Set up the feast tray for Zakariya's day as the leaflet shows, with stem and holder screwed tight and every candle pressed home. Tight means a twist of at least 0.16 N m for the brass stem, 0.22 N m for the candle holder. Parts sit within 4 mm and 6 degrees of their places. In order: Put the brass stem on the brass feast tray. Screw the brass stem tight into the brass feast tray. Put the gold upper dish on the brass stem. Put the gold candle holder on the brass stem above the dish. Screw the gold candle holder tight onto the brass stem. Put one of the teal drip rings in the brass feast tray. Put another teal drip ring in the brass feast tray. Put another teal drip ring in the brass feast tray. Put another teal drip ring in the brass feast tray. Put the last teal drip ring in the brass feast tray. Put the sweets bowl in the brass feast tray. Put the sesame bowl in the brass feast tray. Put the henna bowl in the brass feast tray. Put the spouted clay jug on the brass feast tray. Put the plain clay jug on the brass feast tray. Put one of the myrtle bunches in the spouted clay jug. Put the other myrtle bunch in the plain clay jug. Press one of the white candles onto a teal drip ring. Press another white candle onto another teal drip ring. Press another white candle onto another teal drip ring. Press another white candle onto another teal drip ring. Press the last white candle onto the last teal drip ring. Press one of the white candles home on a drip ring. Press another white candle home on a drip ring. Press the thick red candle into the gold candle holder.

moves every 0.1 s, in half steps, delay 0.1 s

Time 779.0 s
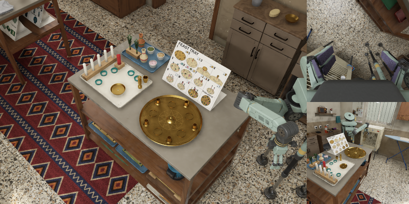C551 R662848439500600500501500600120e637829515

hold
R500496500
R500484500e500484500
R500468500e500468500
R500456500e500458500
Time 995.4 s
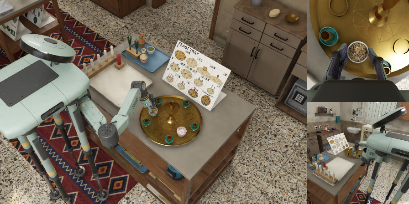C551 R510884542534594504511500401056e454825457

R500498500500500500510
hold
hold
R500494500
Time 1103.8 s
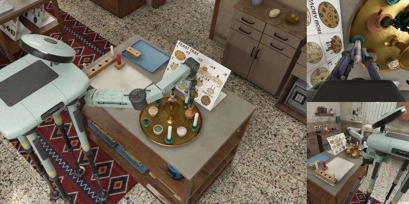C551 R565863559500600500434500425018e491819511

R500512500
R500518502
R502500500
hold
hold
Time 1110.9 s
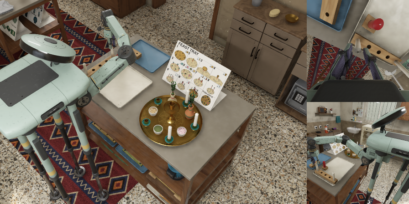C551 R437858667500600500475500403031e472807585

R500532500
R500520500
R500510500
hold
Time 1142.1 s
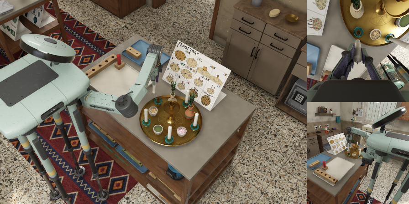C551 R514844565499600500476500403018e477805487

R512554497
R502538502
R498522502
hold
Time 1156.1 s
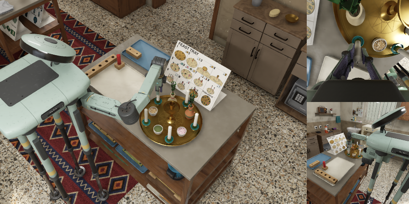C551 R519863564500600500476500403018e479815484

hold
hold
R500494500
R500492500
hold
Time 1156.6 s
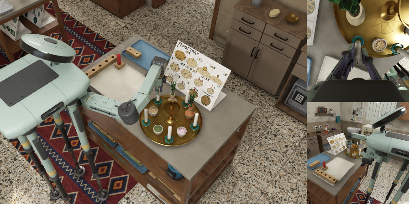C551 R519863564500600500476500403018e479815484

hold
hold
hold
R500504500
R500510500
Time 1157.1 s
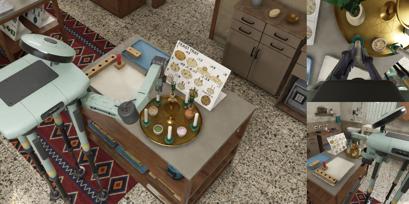C551 R519862564500600500476500403018e479815484

R500512500
R500514500
R500516500
R500522500
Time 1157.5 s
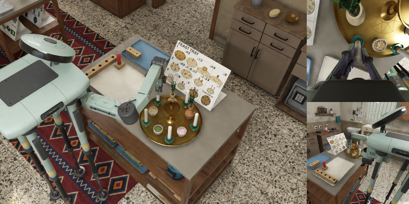C551 R519863564500600500476500403018e479815484

R500524500
R500520500
R500512500
R500506500
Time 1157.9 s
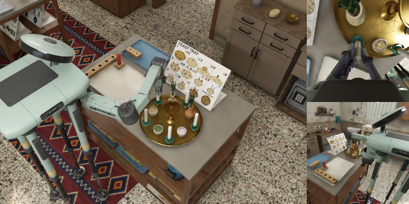C551 R519864564500600500476500403018e479816484

R500502500
R500500500
hold
hold
R500498500
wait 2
R500498500500500500514
R500498500500500500513
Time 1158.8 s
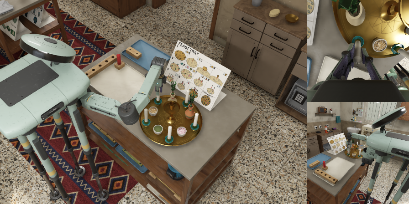C551 R519864564500600500476500403018e479816484

hold
hold
hold
hold
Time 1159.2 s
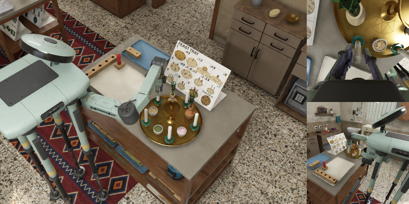C551 R519864564500600500476500403031e479816484

R500490500
R500474500
R500450500
R500422500
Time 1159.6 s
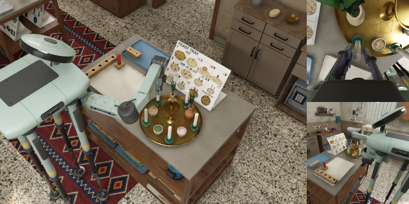C551 R519860564500600500476500403031e479814484

R504408498
R508402499498502500500
R522406498498508500500
R542412497500514500500
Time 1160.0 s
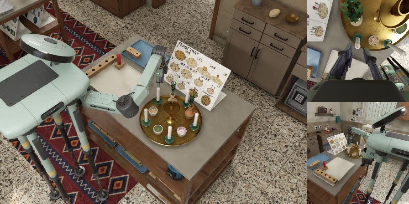C551 R520840563500600500475500403031e478805487

R565430493500520500500
R581452492500524500500
R595474490500528500500
R603492488498530498500
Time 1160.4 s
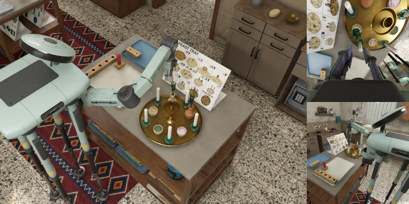C551 R535826562499600500460500408031e479798497

R601512488498530498500
R599528490498530498500
R589546491498528498500
R575562492498522496500
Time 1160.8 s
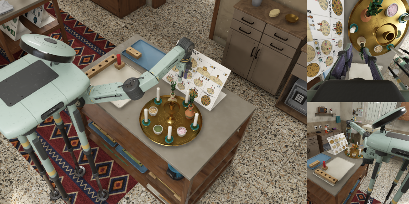C551 R555829560498600500441499419031e485799512

R551568494498514496500
R529564494
R512550497
R504534498500500498500
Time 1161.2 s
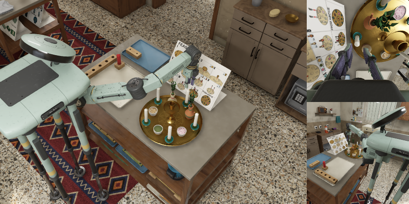C551 R565842559500600500434499425031e489805518

R500520500
R500508500
hold
hold
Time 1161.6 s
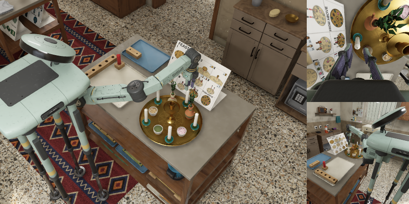C551 R565845559500600500434500425031e489808515

R500516502
R500532502
R502550502
R502562500
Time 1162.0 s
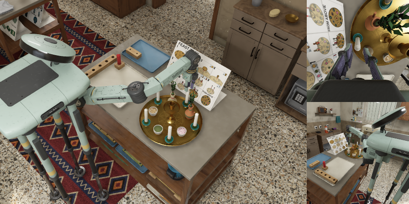C551 R565850559500600500434500425031e489809514

R500558500
R500548500
R500532500
R500522500
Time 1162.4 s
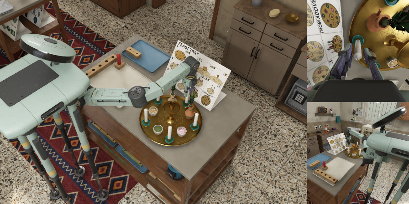C551 R565861559500600500434500424031e490815511

R500510500
hold
hold
R500500500500500500478
hold
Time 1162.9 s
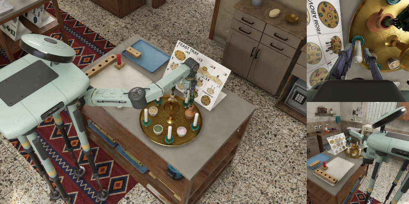C551 R565863559500600500434500425031e490816510

hold
hold
hold
hold
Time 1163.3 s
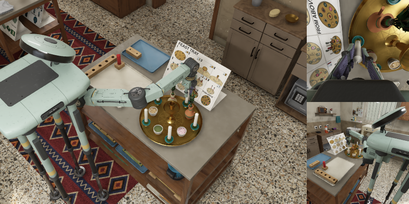C551 R565863559500600500434500425018e490816510

hold
R500498500
hold
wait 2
R500484500
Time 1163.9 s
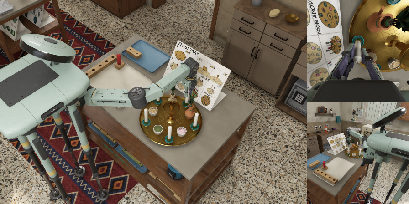C551 R565863559500600500434500425018e490816510

R500468500
R500460500
R500464500
R500478500
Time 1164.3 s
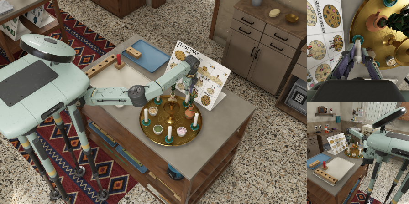C551 R565857559500600500434500425018e490814512

hold
hold
hold
R498502500
R498506500
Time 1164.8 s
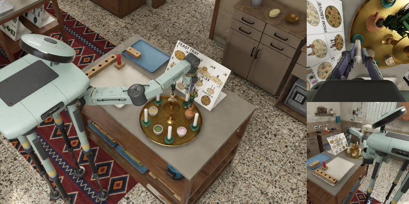C551 R565855559500600500434500425018e490812513

R500510500
R500512500
R500512500
R500512500
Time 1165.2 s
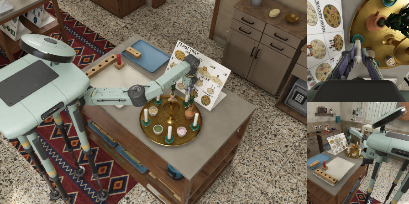C551 R565857559500600500434500425018e490813512

R500512500
R500512500
R500510500
R500510500
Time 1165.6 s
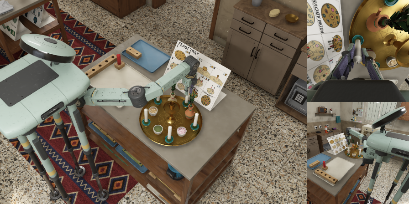C551 R565860559500600500434500425018e490814511

R500512498
R500512498
R500512500
R500510500
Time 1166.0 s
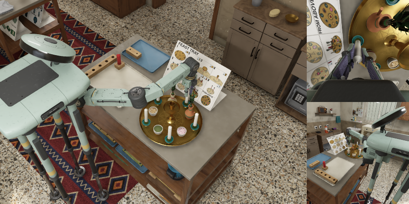C551 R565862559500600500434500425018e490816510

R500510500
R500510500
R500512500
R500516500
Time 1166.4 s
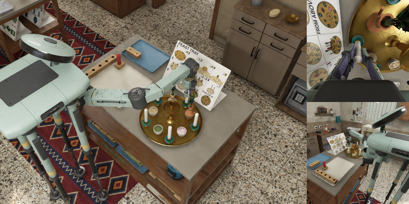C551 R565864559500600500434500425018e490816510

R500522500
R500524500
R500520500
R500516500
R500510500
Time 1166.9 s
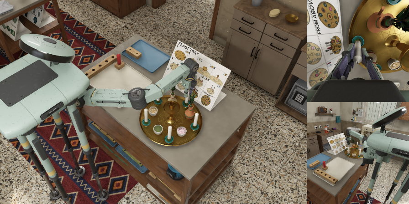C551 R565864559501600500435501424018e490817510

R500506500
R500504500
hold
hold
R500502500
R500500500
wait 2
R500498500500500502500
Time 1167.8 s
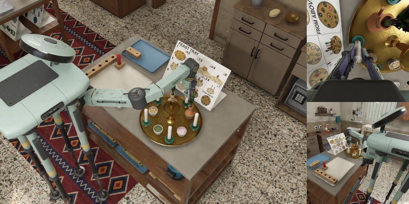C551 R565864559501600500434500424018e490816510

hold
hold
R498498500500500500515
R500498500500500500513
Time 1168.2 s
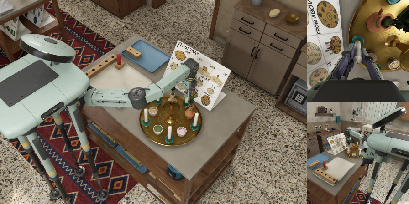C551 R565864559500600500434500424018e490817510

hold
hold
hold
hold
